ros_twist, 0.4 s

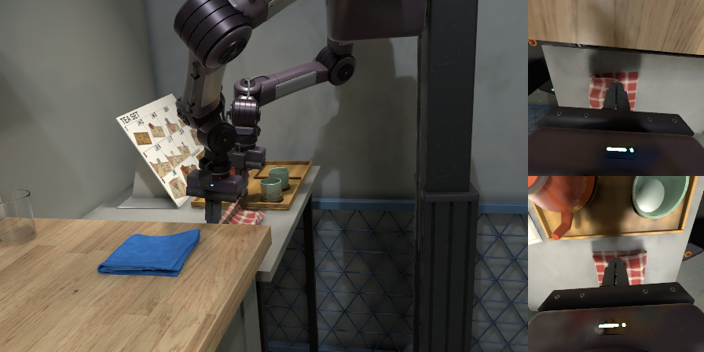R 381 -112 71, 14 -1 -99, -99 10 -14, 2. L 400 127 72, 14 -2 -99, 98 -10 14, 2. Base. Camera 111 1169 515, 15 -94 -30, -99 -14 -7

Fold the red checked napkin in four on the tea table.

right_twist: {linear: {x: 0.084, y: -0.002, z: -0.090}, angular: {x: 0.03, y: 0.26, z: 0.00}}
right_gripper: {position: 0.005}
left_twist: {linear: {x: 0.077, y: -0.001, z: -0.090}, angular: {x: 0.04, y: 0.24, z: 0.00}}
left_gripper: {position: 0.000}
cmd_vel: {linear: {x: 0.000, y: 0.000}, angular: {z: 0.000}}
